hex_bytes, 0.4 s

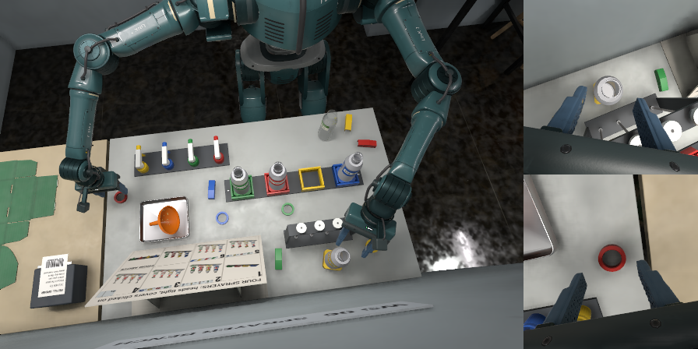R -500 957 289, 0 100 0, -99 0 -13, 64. L 221 806 95, -21 87 -44, -90 0 43, 59. Base. Camera 1021, -1 94 34, 100 1 0

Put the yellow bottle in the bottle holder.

8008008008008008006BF7ED80F8F38008008008A6800800800
